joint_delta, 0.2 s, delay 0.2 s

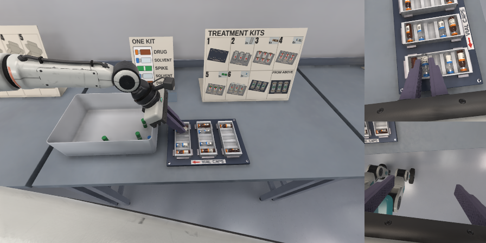R joints 147 72 -105 119 -54 115 -127, 290 -329 322, 0 0 -100, 0 -100 0, 128. L joints 91 47 -105 111 95 -47 -19, 444 70 58, 10 -51 -86, -98 -20 0, 15. Torso joints 386. Base. Head 10 52. Camera 144 13 488, 60 11 -79, 17 -98 0

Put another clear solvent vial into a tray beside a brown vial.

L487502495501482516501494 B500500500
